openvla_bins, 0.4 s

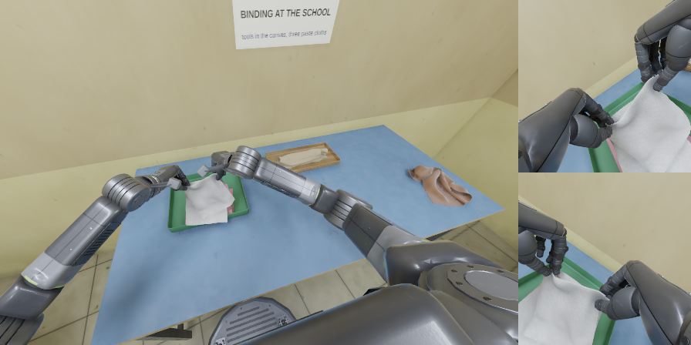R -153 9 644, -29 58 76, -45 -79 43, 0, tips 16 37 125, 21 52 126, 4 49 126, -13 47 122, -28 49 109. L -265 47 634, 20 48 86, 8 86 -50, 0, tips 13 -39 124, 23 -52 126, 5 -56 124, -12 -59 121, -27 -49 109. Base. Camera 673, 0 -69 -72

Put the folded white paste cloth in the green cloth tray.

122 115 144 122 128 127 0 128 128 128 128 128 128 128 128 128 128 128 128 128 128 128 122 114 145 123 129 127 0 128 128 128 128 128 128 128 128 128 128 128 128 128 128 128 128 128 128
